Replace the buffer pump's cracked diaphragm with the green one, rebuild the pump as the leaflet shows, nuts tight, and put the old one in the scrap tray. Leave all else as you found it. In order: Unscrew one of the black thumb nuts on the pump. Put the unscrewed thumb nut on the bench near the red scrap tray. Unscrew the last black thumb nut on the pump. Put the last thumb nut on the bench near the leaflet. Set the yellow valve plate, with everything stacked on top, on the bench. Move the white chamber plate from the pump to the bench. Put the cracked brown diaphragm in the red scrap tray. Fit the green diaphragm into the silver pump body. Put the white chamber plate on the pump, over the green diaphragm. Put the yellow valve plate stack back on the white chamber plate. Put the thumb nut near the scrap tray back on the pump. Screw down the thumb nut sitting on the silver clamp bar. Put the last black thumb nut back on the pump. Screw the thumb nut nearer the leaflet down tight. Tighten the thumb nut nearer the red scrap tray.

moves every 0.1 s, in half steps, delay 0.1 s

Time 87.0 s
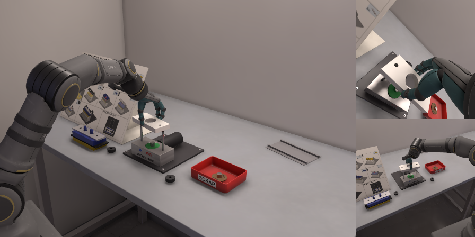C522 R477613527500600502575499567051t515508605i519571605m504572605e436554433

hold
R504516502
R507520502
R504520502497498500500t503552478m500480495
R501518502497496500500
R498518501498500501500
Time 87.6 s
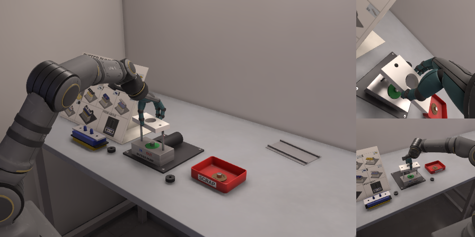C522 R477613527500600501574499567051t515507605i519571605m504571605e436554434

R497518500498504501500
R498518497498506501500
R498518494
R499518493498498501500
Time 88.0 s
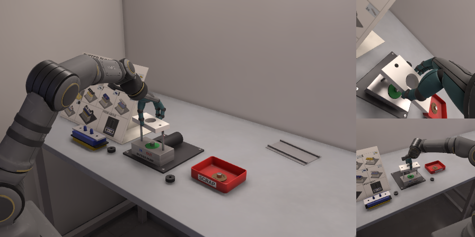C522 R477613527500600501576499565051t514508605i519571605m504572605e435554434

R502518493498492501500
R505518494
R508518494497498502500
R508518497497504502500
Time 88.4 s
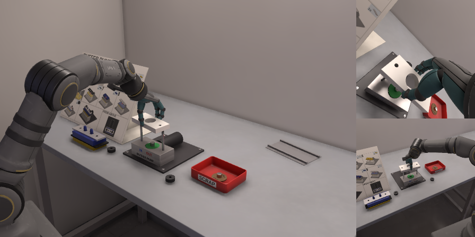C522 R477613527500600502574498568051t514508605i519571605m504572605e436554433

R509518498498508501500
R508518501498504501500
R507518502497498500500
R506518501
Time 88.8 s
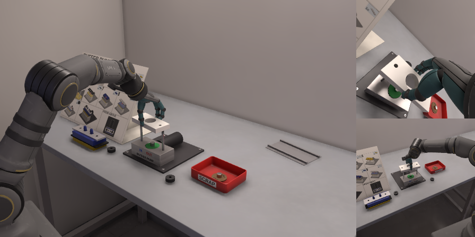C522 R477613527500600502576499566051t514507605i519571605m505571605e436554434

R503518498
R503518498498500501500
hold
hold
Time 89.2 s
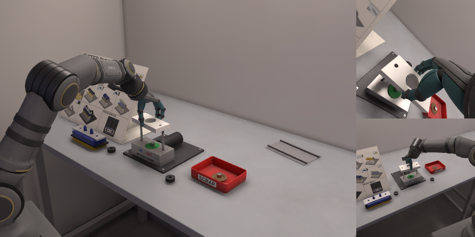C522 R477613527500600501575499566051t514507605i519571605m504571605e436554433

hold
R502518499
hold
R500516500
R502514499
hold
R502514499
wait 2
R502508499
R502504499498498501500
R504502499498494501500
R506502498498488501500
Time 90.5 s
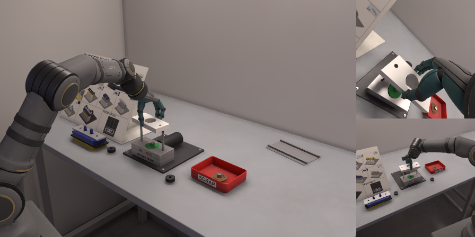C522 R477613527500600501575500567051t513508605i519571605m504571605e436554433

R508502497498484501500
R508502497498482501500
hold
R505500496500494500500
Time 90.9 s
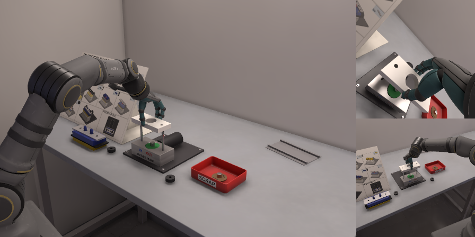C522 R478613527499600500568501573051t513508605i519571605m504572605e438555432

R502498499
hold
hold
hold
